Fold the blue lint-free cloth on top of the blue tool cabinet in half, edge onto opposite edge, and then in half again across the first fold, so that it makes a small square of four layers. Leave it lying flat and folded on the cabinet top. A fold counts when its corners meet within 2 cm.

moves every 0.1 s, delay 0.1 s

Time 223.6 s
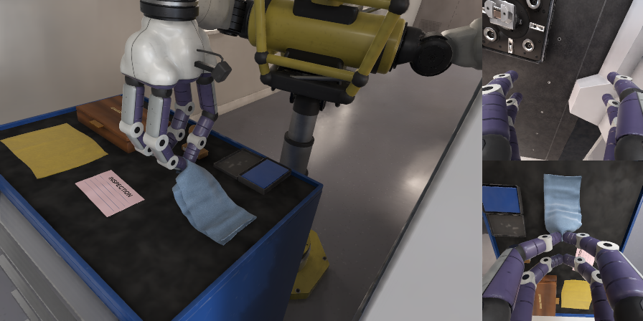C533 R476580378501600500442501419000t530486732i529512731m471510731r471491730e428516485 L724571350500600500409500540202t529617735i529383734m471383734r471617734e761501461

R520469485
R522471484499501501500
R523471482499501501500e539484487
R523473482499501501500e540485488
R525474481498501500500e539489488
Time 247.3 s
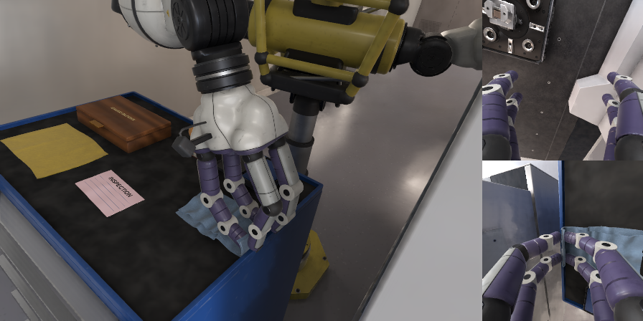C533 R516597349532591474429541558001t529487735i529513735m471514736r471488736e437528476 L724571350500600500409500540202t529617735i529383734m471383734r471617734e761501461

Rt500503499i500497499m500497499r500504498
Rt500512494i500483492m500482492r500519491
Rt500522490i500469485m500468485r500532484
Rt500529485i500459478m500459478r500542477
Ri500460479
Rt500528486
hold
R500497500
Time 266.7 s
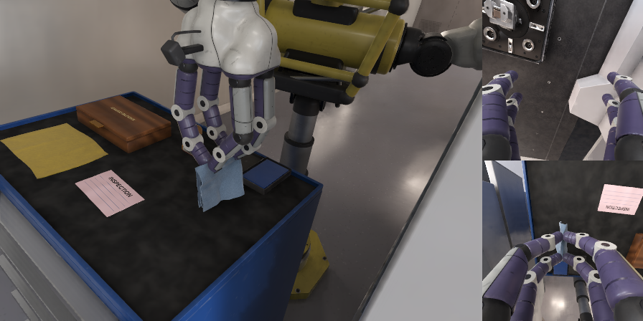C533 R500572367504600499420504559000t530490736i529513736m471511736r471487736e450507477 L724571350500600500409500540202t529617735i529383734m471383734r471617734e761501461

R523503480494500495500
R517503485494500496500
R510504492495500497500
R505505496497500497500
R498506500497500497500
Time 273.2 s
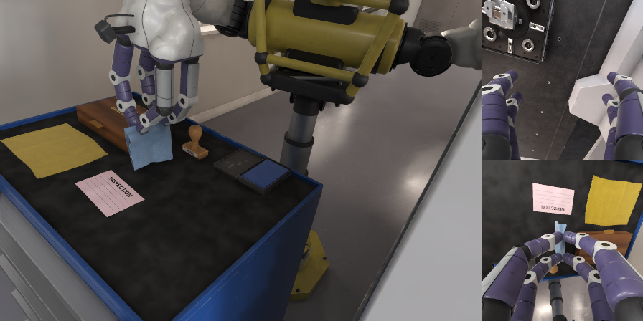C533 R461573397485598511421481558000t530490736i529513736m471511736r471487736e424501494 L724571350500600500409500540202t529617735i529383734m471383734r471617734e761501461

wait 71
R504503496e507497495
R508507492501500501500e512500491
R515509487501500502500
R520509484501500502500
R524509481502500503500e533501477
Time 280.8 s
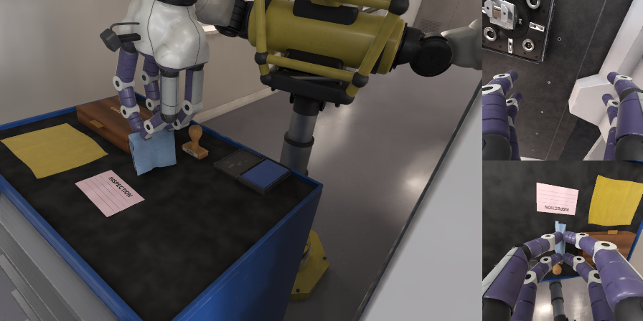C533 R464576394484598512421480558000t530490736i529513736m471511736r471487736e429501491 L724571350500600500409500540202t529617735i529383734m471383734r471617734e761501461

R526509479502500503500e540494478
R527509478501500504500e542496478
R526510479501500504500e540504478
R524513480501499504500
R523515481501499504500
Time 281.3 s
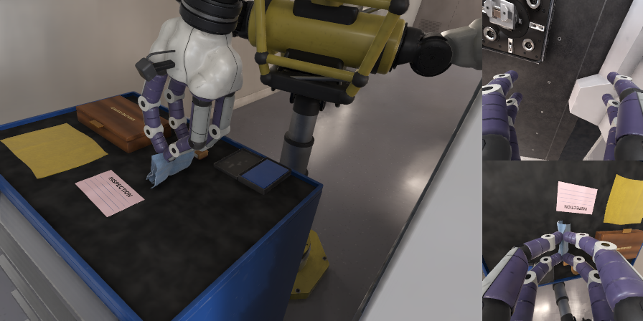C533 R478580384479596517422473557000t530490736i529514736m471511736r471487736e450503479 L724571350500600500409500540202t529617735i529383734m471383734r471617734e760501461

R522516482501499504500
R520517483501500505500
R517517485501500505500
R516517488501499504500
R512515490501499504500
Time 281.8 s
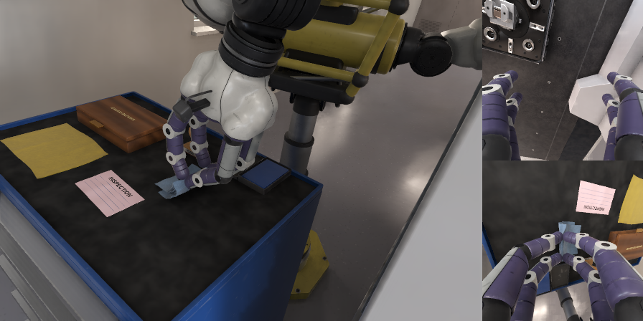C533 R489589376474594521424466556000t530490736i529514736m471511736r471487736e470512468 L724571350500600500409500540202t529617735i529383734m471383734r471617734e761501461

R509514492
R506511494500499502500
R504508496
R502505498499500501500
hold
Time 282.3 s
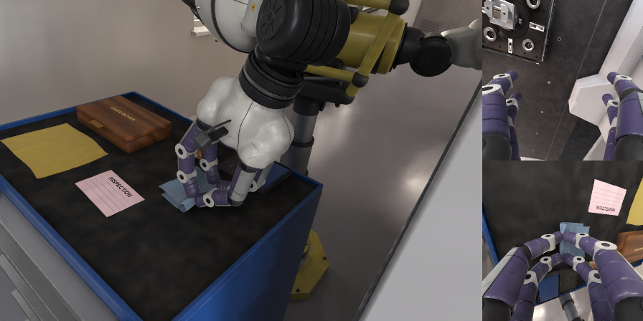C533 R494595372470593523425462554000t530490736i529514736m471511736r471487736e481520465 L724571350500600500409500540202t529617735i529383734m471383734r471617734e761501461

hold
R500499500
hold
hold
hold
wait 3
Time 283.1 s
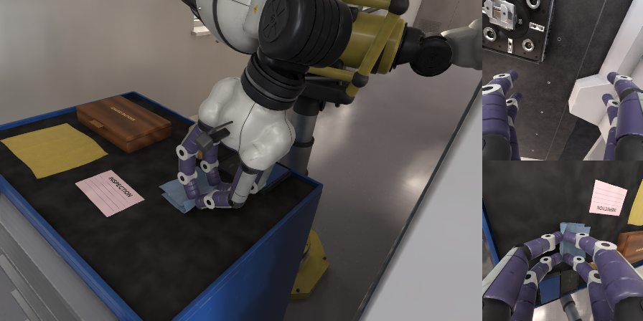C533 R494596372470593522425462555000t530490736i529514736m471511736r471487736e481519465 L724571350500600500409500540202t529617735i529383734m471383734r471617734e761501461

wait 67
R500492498497500496500e487487507
R502483496493500491500
R504471494490500487500
R510467491489500486500
R515464486489500485500
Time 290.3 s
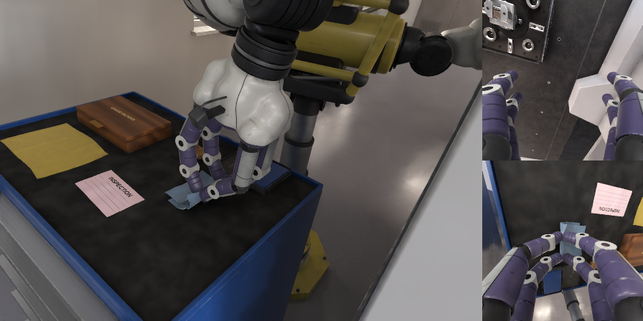C533 R496588370481597512421477557000t530490736i529513736m471511736r471487736e472513468 L724571350500600500409500541202t529617735i529383734m471383734r471617734e761501461

R521465483490500485500
R526470478490501485500e494492505
R531478474490501486500e499497502
R534486471490500487500e502503498
R534493471490500488500e501507496
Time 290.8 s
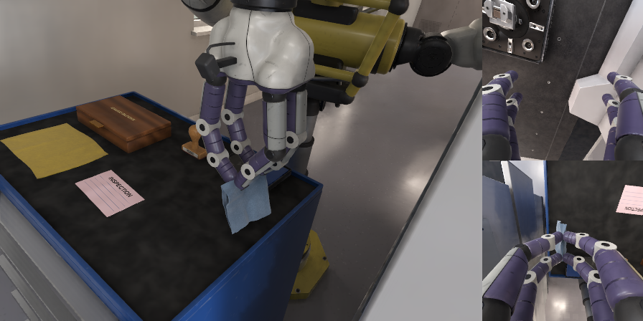C533 R511572358506600496420507559000t530490736i529513736m471511736r471487736e466507472 L724571350500600500409500540202t529617735i529383734m471383734r471617734e761501461

R532500473491500489500e501510496
R529504475492500490500e499510497
R521509481493500492500
R515514487493500493500
R507521493494501493500
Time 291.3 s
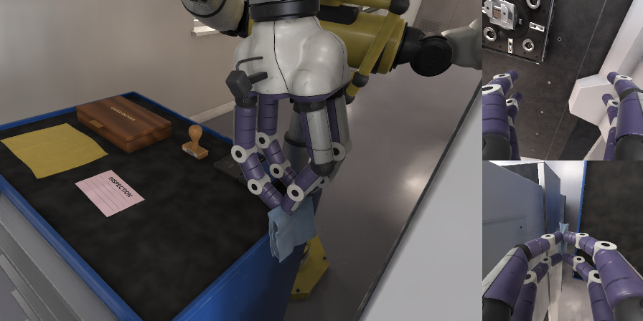C533 R527574346522596485422527557000t530490736i529513735m471511736r471487736e470512469 L724571350500600500409500540202t529617735i529383734m471383734r471617734e761501461

R501524497494501493500
R496525502494500493500
R492524506495500493500
R487521510495500492500e451513517
R484519513495499492500
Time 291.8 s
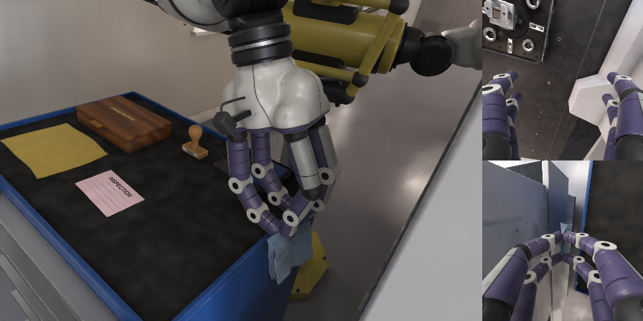C533 R526586346531592476426539554000t530490736i529513735m471511736r471487736e452518472 L724571350499600500409500541202t529617735i529383734m471383734r471617734e761501461

R479514517496499492500
R476510519496500493500
R474509521497500494500
R475507522498499494500e460511526
R474505521498499495500e464510525
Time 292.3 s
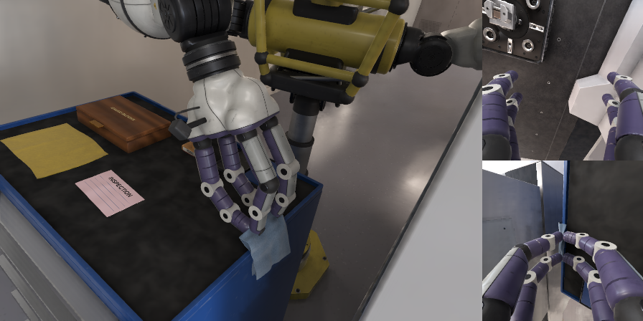C533 R515592355540586468431551551000t530490736i529513735m471511736r471487736e426524483 L724571350499600500409500541202t529617735i529383734m471383734r471617734e761501461

R473504521499499495500e466510526
R474504521500499497500
R476505520
R478504519
R479503517
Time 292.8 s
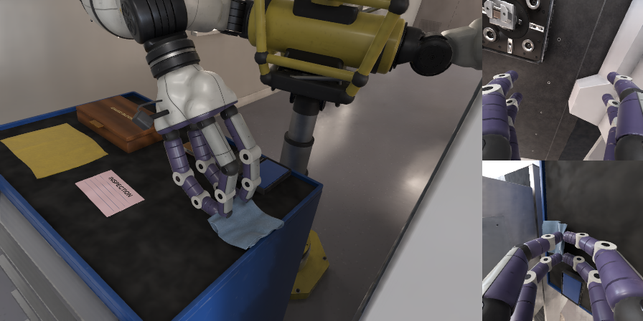C533 R502594365544583466433556549000t530490736i529513735m471511736r471487736e409528496 L724571350499600500409500541202t529617735i529383734m471383734r471617734e761501461

R479502516
R483502514
R488501510e492499510
R492500506e496498506
R496499503e498498504
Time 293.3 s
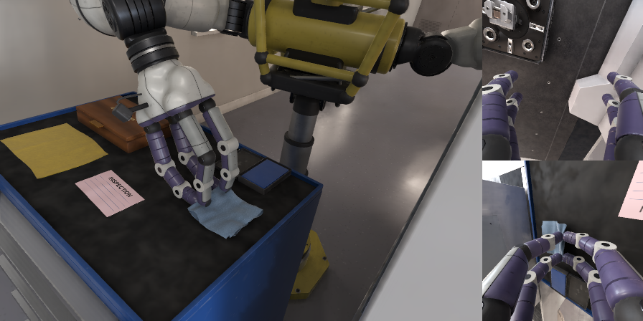C533 R493595372545583466433556549000t530490736i529513735m471511736r471487736e400529505 L724571350500600500409500540202t529617735i529383734m471383734r471617734e761501461

R498501501501500500500
hold
hold
hold
hold
hold
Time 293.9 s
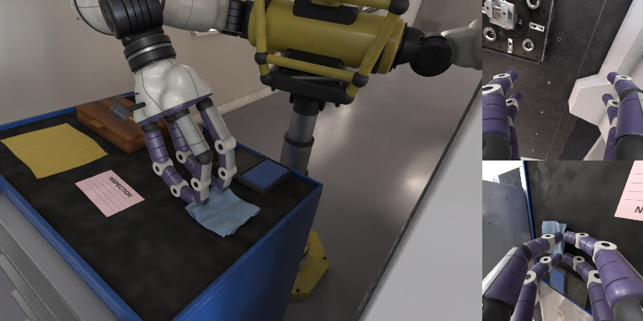C533 R492595373545583467433556549000t530490736i529513735m471511736r471487736e400529505 L724571350500600500409500540202t529617735i529383734m471383734r471617734e761501461

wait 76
Rt500525487i500464482m500463480r500538480
Rt500512492i500480490m500480489r500521489
Rt500497497i500499497m500500496r500502496
Rt500492499i500506499m500508499r500494498
Rt500492500i500508500m500508499
Rt500493501m500508501r500493500
Rt500498500i500503500m500503500r500497500
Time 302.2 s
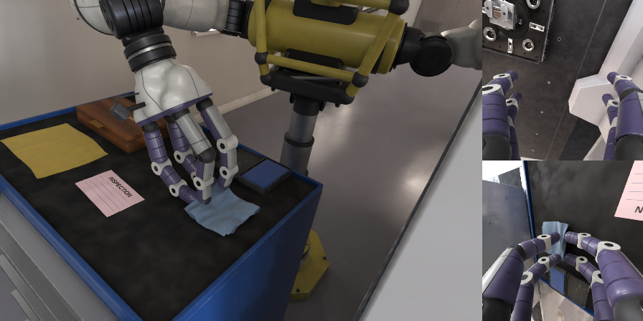C533 R492595373545583467433556549011t530481735i529518734m471518734r471482734e400529505 L724571350500600500409500540202t529617735i529383734m471383734r471617734e761501461

hold
R499498501501500502500t500495500i500505500m500505500r500495500
R497496502504500506500
R497494504508500510500t500491500i500509500m500509500r500490500
R496494504511500513500t500494500i500507500
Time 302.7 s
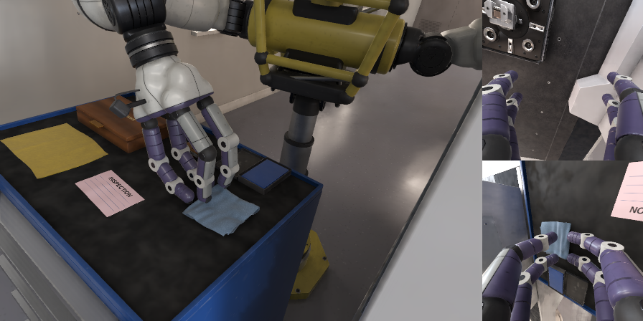C533 R491595374541586470430550551023t530476735i529524734m471524734r471476734e401527504 L724571350500600500409500540202t529617735i529383734m471383734r471617734e761501461

R496495503512500515500t500493500i500508500m500508500r500492500
R497496502512500516500
R499497501510500514500t500497500
hold
hold
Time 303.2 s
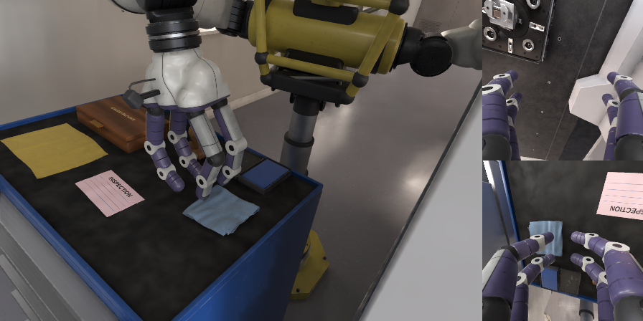C533 R488593376520597487421524557039t530468735i529533734m471533735r471468734e417515493 L724571350500600500409500540202t529617735i529383734m471383734r471617734e760501461

hold
hold
R500499502504500506500e516488492
R498499505508500511500
R499499507510500514500
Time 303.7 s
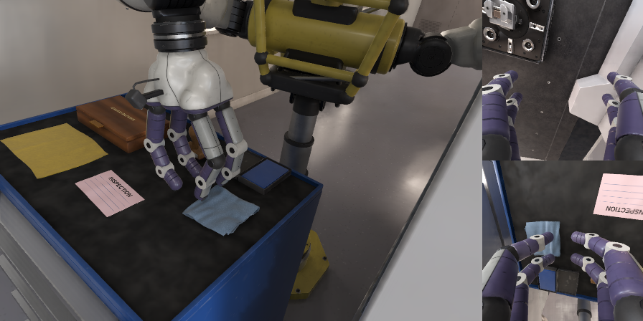C533 R487593376514599490420517558040t530467735i529533734m471533735r471467734e421513491 L724571350500600500409500540202t529617735i529383734m471383734r471617734e761501461

R497501507510500514500
R496502505508500510500
R496502505505500507500
R496504504
R495504504501500502500
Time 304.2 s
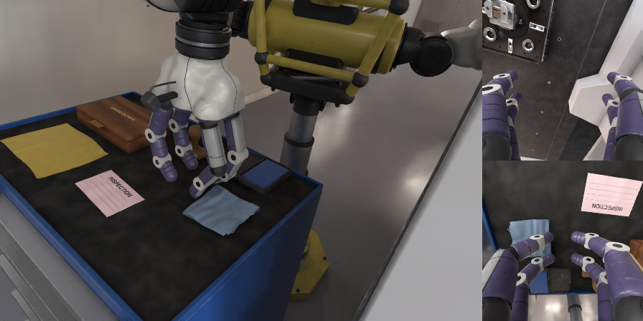C533 R485594380496600503419495559040t530467735i529533734m471533735r471467734e435508484 L724571350500600500409500541202t529617735i529383734m471383734r471617734e761501461

R495504504
R496504504
R496504503
R497505503
R497505502
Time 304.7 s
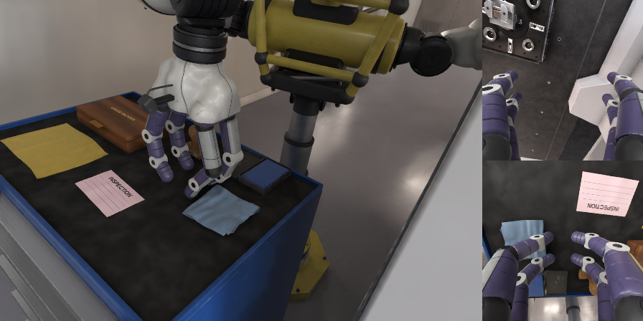C533 R482596382495600503419494559040t530467735i529533734m471533735r471467734e433508484 L724571350500600500409500540202t529617735i529383734m471383734r471617734e761501461

R498504501
R499502501
R500502501
R500501500
hold
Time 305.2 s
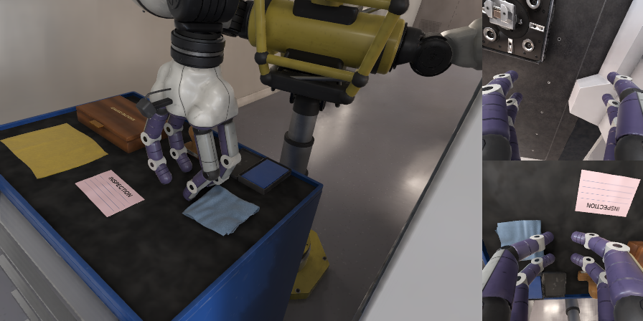C533 R482597383495600503419494559040t530467735i529533734m471533735r471467734e432509485 L724571350500600500409500540202t529617735i529383734m471383734r471617734e761501461

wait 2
R500495500
R500490500e503493501
R502487498e505492501
R504489497e507494498
R508494494
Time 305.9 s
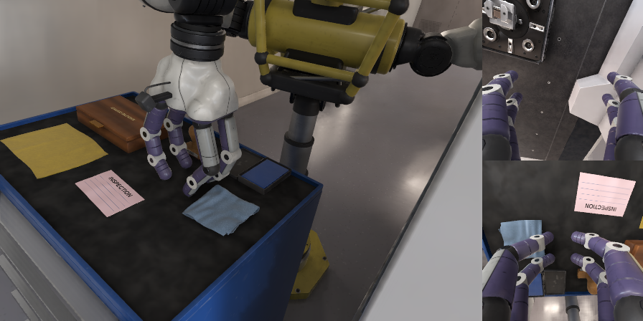C533 R482594382495600503419494559040t530467735i529533734m471533735r471467734e433507485 L724571350500600500409500540202t529617735i529383734m471383734r471617734e761501461

R510498492
R509501493
R505503496
R501505499
R498506501
